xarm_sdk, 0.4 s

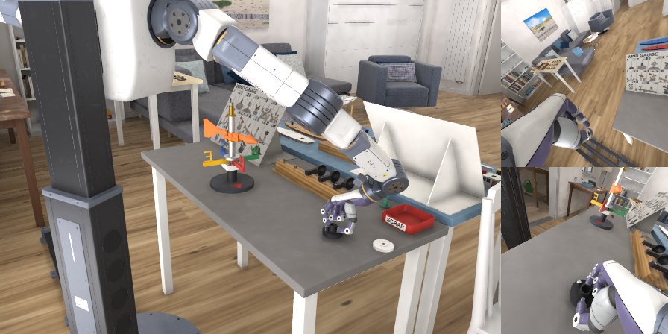R 259 -541 17, -31 15 -94, 43 90 0, 17, tips 17 24 107, 17 68 108, 7 44 65, -10 42 58, -21 40 53. L 419 401 513, 5 -13 -99, -94 -35 0, 0, tips 15 -38 125, 16 -56 126, 6 -44 74, -10 -40 66, -22 -39 59. Base. Camera -754 -812 598, 82 44 -36, 47 -88 0
right.set_servo_cartesian([259.4, -541.4, 17.3, 179.9, -19.9, 154.5])
right.set_gripper_position(154)
right.move_thumb(17.0, 23.6, 106.7)
right.move_index(17.1, 68.0, 108.0)
right.move_middle(6.6, 44.2, 65.5)
right.move_ring(-9.8, 41.5, 57.8)
right.move_little(-21.3, 40.0, 52.6)
left.set_servo_cartesian([419.0, 401.5, 512.7, -179.9, -8.2, -69.7])
left.set_gripper_position(0)
left.move_thumb(15.1, -38.3, 124.6)
left.move_index(16.0, -55.7, 125.8)
left.move_middle(6.3, -43.5, 74.4)
left.move_ring(-9.6, -40.4, 66.2)
left.move_little(-21.6, -39.4, 59.0)
base.move(0.0, 0.0, 0.0)

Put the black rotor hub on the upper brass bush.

right.set_servo_cartesian([259.2, -541.6, 45.5, 180.0, -19.9, 154.5])
right.set_gripper_position(22)
right.move_thumb(17.5, 29.8, 105.0)
right.move_index(18.1, 58.9, 104.6)
right.move_middle(6.6, 45.2, 62.4)
right.move_ring(-9.8, 41.8, 56.2)
right.move_little(-21.2, 40.6, 51.7)
left.set_servo_cartesian([418.7, 401.7, 512.8, -179.9, -8.2, -69.7])
left.set_gripper_position(4)
left.move_thumb(14.5, -38.6, 124.4)
left.move_index(15.8, -55.8, 125.8)
left.move_middle(6.3, -43.6, 74.6)
left.move_ring(-9.7, -40.8, 65.5)
left.move_little(-21.3, -39.3, 59.3)
